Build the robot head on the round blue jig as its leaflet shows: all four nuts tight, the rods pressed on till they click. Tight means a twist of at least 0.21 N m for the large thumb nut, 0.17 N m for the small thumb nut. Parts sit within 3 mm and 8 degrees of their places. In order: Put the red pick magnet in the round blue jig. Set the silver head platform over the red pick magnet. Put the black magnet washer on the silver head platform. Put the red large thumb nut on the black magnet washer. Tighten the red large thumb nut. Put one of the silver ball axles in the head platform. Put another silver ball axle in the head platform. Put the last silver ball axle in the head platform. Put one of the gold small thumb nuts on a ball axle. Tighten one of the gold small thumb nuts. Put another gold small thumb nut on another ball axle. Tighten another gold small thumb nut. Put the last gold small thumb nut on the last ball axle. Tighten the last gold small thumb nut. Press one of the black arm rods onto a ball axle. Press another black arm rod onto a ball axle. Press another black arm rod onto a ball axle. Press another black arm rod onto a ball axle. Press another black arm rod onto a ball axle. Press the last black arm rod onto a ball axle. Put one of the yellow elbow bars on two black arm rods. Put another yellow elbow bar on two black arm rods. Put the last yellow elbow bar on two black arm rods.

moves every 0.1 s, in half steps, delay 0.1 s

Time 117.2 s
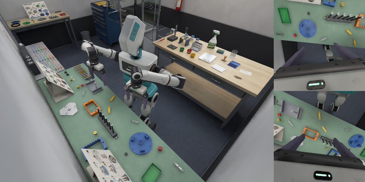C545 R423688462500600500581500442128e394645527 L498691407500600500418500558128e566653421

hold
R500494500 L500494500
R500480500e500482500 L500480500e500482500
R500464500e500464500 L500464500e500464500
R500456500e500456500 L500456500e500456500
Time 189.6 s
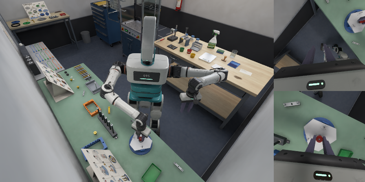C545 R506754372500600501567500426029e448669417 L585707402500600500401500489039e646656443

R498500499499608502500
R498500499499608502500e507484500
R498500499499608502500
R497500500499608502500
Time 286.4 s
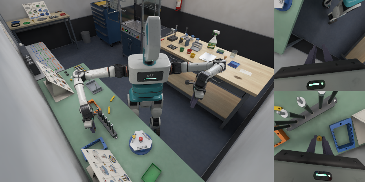C545 R413752392500600500507500400024e388674462 L602707417500600500518500598028e654654469

R500476500
hold
hold
R515478493500488500500
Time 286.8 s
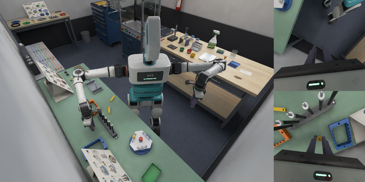C545 R413749392500600500507500400024e388673462 L602707417500600500518500598028e654654469

R534458487500476500500
R564456477500460500500
R590468469500448500500
R603482464502440501500e535466424
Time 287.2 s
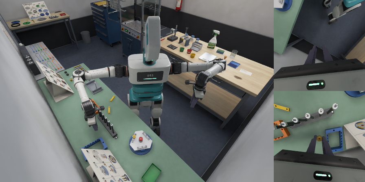C545 R426740387500600500535500406024e391669453 L602707417500600500518500598028e654654469

R607492462500434500500e545462421
R605496460498428499500
R604500462500426497500
R603500464501426498500
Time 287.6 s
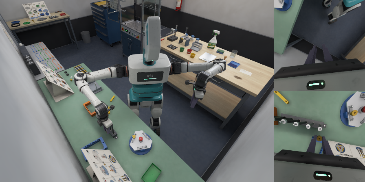C545 R450739379500600500578501437024e402663436 L602707417500600500518500598028e654655469

R603500464500426500500
R603500464498426499500
R603500464498424499500
R604500462498426499500e581496443
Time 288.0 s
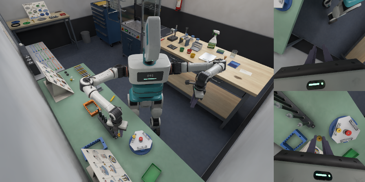C545 R475739370499600501600501497024e418662421 L602707417500600500518500598028e654654469

R605500460498428499500e589498446
R605502460498432499500e592506451
R603506464498438499500e592514458
R591510467498450499500e585516468
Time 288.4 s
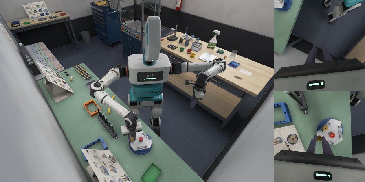C545 R495740363499600501592500540024e439663410 L602707417500600500518500598028e654654469

R574514472498460499500e574516477
R551518480498472499500
R529520487498484499500
R512512494498492499500
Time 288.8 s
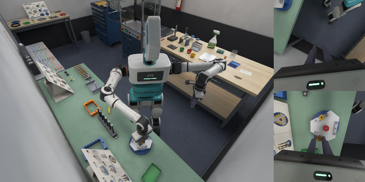C545 R508744358500600500580500560024e451666406 L602707417500600500518500598028e654654469

hold
R500500500
hold
hold
hold
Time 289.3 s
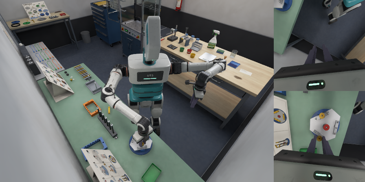C545 R508745358500600500579500561024e451667406 L602707417500600500518500598028e654654469

hold
R499512502
R499522502
R499522502
R500514500
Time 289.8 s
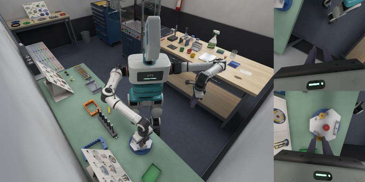C545 R508748358500600500580500561024e451668406 L602707417500600500518500598028e654654469

R500512500
R500510500
R500506500
hold
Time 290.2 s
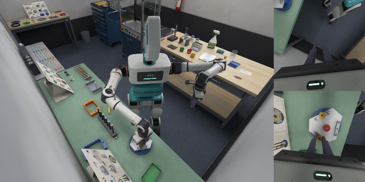C545 R508750358500600500580500561024e451670406 L602707417500600500518500598028e654654469

hold
R500506500
R500512500
R500512500
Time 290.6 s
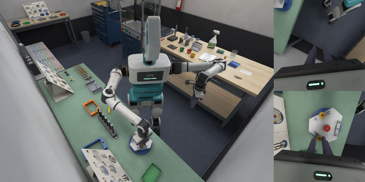C545 R508751358500600500580500561024e452670406 L602707417500600500518500598028e654654469

R500510500500508500500
R500506500500546500500
R498504499500588500500
R498504499500606500500
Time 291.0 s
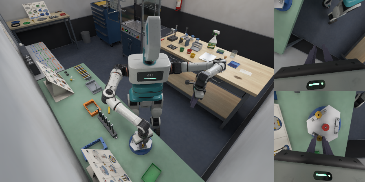C545 R508752358500600500595500531024e452670406 L602707417500600500518500598028e654654469

R500504500500610500500e502492501
R500504500500610500500
R500504500500610500500
R500504500500612500500
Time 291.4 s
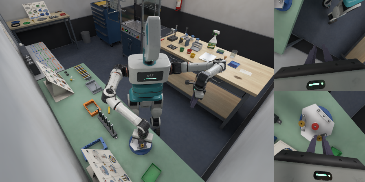C545 R508752358500600500587500451024e452669406 L602707417500600500518500598028e654654469

R500504500500612500500e504488501
R500504500500610500500
R500504500500610500500
R500504500500610500500
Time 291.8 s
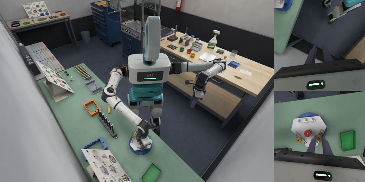C545 R508752358500600500523500403024e453667406 L602707417500600500518500598028e654654469

R500504500500610500500
R500504500500610500500e507488500
R500504500500610500500
R500504500500612500500
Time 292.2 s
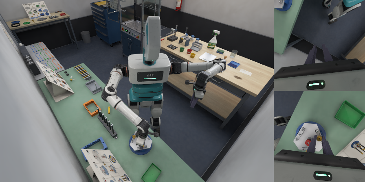C545 R508752358500600500444500417024e454664406 L602707417500600500518500598028e654654469

R500504500500612500500
R498504499500610500500
R498504499500610500500e512484501
R498504499500610500500
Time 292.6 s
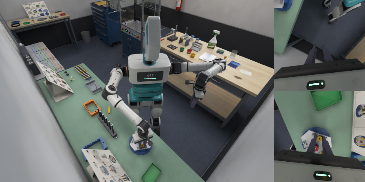C545 R508752358500600500401500485024e456662407 L602707417500600500518500598028e654654469

R498504499500610500500
R498504499500610500500
R498504499500612500500
R498502499500612500500e504500498
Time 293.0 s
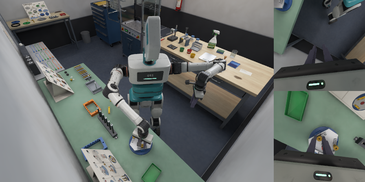C545 R508752358500600500422500563024e457659407 L602707417500600500518500598028e654654469

R498502499500610500500
R498502499500610500500e500500500
R498502499500610500500e501502498
R498502499500610500500
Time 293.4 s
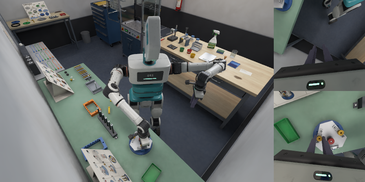C545 R508752358500600500494500600024e457659407 L602707417500600500518500598028e654654469

R498502499500602500500
R498502499500564500500
hold
hold
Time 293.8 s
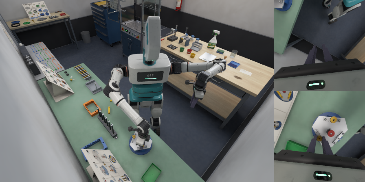C545 R508752358500600500542500591024e459657407 L602707417500600500518500598028e654654469

hold
R498502499500500500514
R498502499500490500510
R498502499500452500500
R498502499500414500500
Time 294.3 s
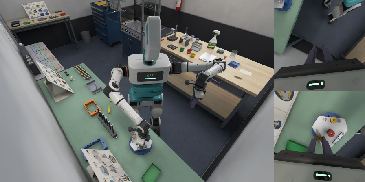C545 R508753358500600500518500598034e458658407 L602707417500600500518500598028e654654469

R502502501500396500500
R502500501500392500500
R500498500500390500500
R500500500500392500500
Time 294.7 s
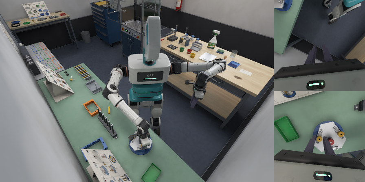C545 R508753358500600500449500586034e456661407 L602707417500600500518500598028e654654469

R500500500500392500500
R500500500500392500500
R500500500500392500500
R500500500500392500500
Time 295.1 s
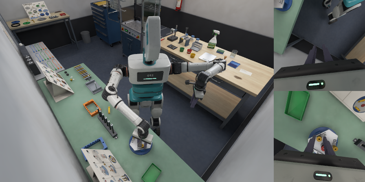C545 R508753358500600500402500522034e454664406 L602707417500600500518500598028e654654469

R500500500500392500500
R500500500500392500500e497502500
R502500501501392498500
R503500500501392498500
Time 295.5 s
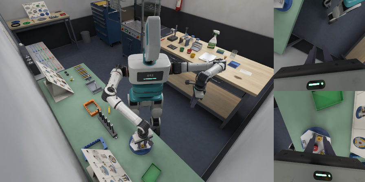C545 R508753358500600500417500444034e454666406 L602707417500600500518500598028e654654469

R500500500500392500500
R498500499500392500500
R500500500500392500500
R500500500500392500500
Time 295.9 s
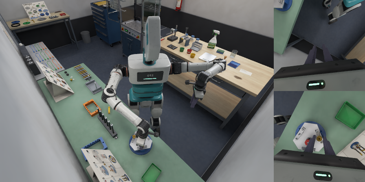C545 R508753358500600500485500401034e453669406 L602707417500600500518500598028e654654469

R500500500500392500500
R500500500500392500500
R500500500500392500500
R500500500500392500500e501504498
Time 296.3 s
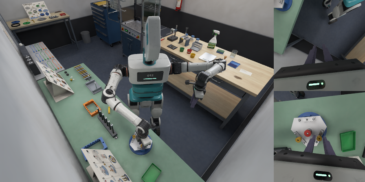C545 R508752358500600500570500428034e452671406 L602707417500600500518500598028e654654469

R500500500500392500500
R500500500500392500500
R500500500502392501500
R500500500500392500500
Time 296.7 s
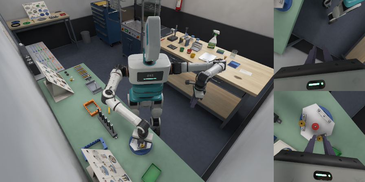C545 R508752358500600500600500492034e452672406 L602707417500600500518500598028e654654469

R500500500500390500500
R500500500500398500466e499496502
R500500500500436500500
R502500501500484500500
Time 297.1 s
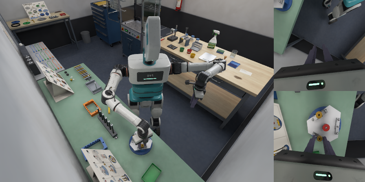C545 R508752358500600500582500557034e451672406 L602707417500600500518500598028e654654469

R500500500500540500500
R500500500500582500500
R498500499500600500500
R498500499500602500500
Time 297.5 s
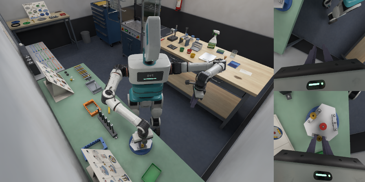C545 R508752358500600500599500511024e451672406 L602707417500600500518500598028e654654469

R498500499500602500500
R498500499500604500500
R498500499500604500500
R498500499500602500500
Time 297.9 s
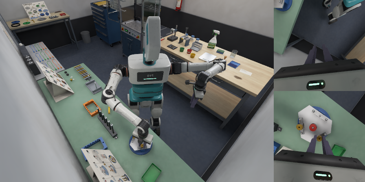C545 R508753358500600500578500438024e452671406 L602707417500600500518500598028e654654469

R498500499500602500500e506488499
R498500499500604500500
R498500499500604500500
R498500499500602500500
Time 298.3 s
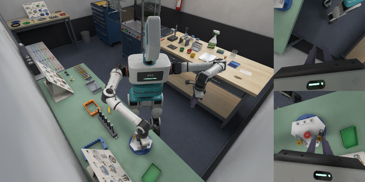C545 R508753358500600500512500401024e452669406 L602707417500600500518500598028e654654469

R498500499500602500500
R498500499500604500500
R498500499500604500500
R498500499500604500500e507486500
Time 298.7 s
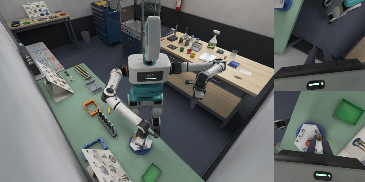C545 R508753358500600500439500421024e453668406 L602707417500600500518500598028e654654469

R498500499500602500500
R498500499500602500500
R498500499500604500500
R498500499500604500500
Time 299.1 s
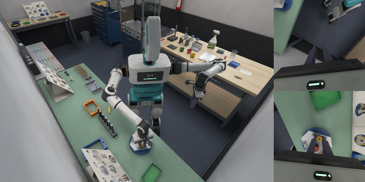C545 R508753358500600500401500487024e454665406 L602707417500600500518500598028e654654469

R498500499500602500500
R498500499500602500500
R498500499500602500500
R498500499500604500500e509484501
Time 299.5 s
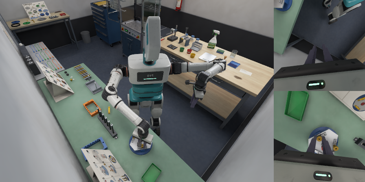C545 R508753358500600500420500560024e455663406 L602707417500600500518500598028e654654469

R498500499500604500500
R498500499500602500500
R498500499500602500500
R498500499500604500500
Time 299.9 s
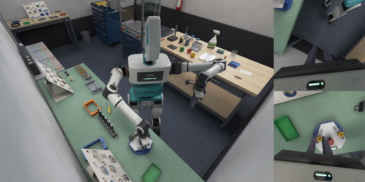C545 R508753358500600500485500599024e456660407 L602707417500600500518500598028e654654469

R498500499499604502500
R498500499499596502500
R498500499500560500500
hold
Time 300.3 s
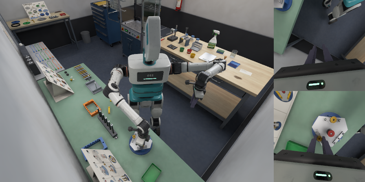C545 R508753358500600500548500588024e458658407 L602707417500600500518500598028e654654469

hold
hold
R498500499500498500515
R498500499500490500510
R498500499500452500500
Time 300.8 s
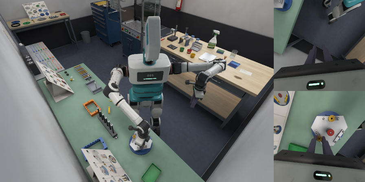C545 R508753358500600500547500588025e458658407 L602707417500600500518500598028e654654469

R500500500500412500500
R502502501500394500500
R500500500500392500500
R500500500500392500500
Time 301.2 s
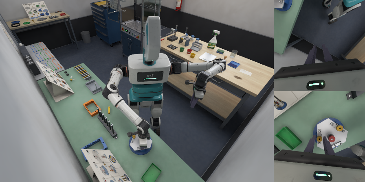C545 R508753358500600500476500597034e456661407 L602707417500600500518500598028e654654469

R500500500500392500500e496508499
R502502501500392500500
R502502501500392500500
R500500500500390500500
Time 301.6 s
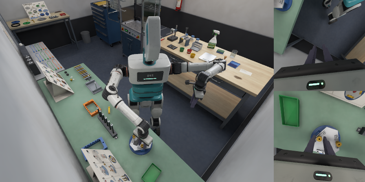C545 R508753358500600500413500549034e455664406 L602707417500600500518500598028e654654469

R500500500500392500500
R500500500498392499500
R500500500500392500500
R500500500500392500500
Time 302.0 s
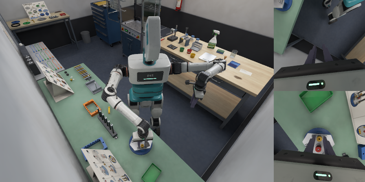C545 R508753358500600500405500469034e453666406 L602707417500600500518500598028e654654469

R500500500500392500500e498504499
R500500500500392500500
R501500498500392500500
R500500500500392500500
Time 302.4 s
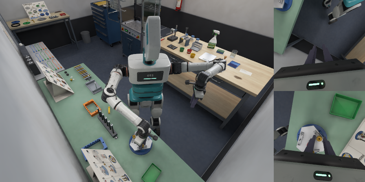C545 R508753358500600500457500410034e453668406 L602707417500600500518500598028e654654469

R500500500500392500500
R500500500500392500500
R500500500502392501500
R500500500502392501500
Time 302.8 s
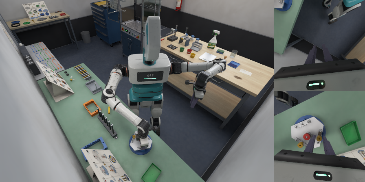C545 R508753358500600500537500407034e452670406 L602707417500600500518500598028e654654469

R500500500500392500500e501504498
R500500500500392500500
R500500500500392500500
R500502500500392500500
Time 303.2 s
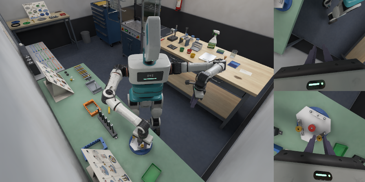C545 R508753358500600500593500464034e452671406 L602707417500600500518500598028e654654469

R500500500500392500500
R500500500500392500500
R499500502502398501466e503500500
R500500500500436500500
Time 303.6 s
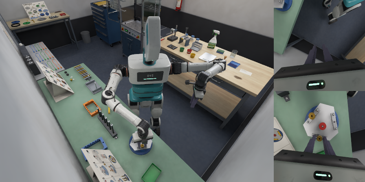C545 R508753358500600500591500542034e451673406 L602707417500600500518500598028e654654469

R501500498500484500500
R500502500500540500500
R498500499500586500500
R498502499500606500500
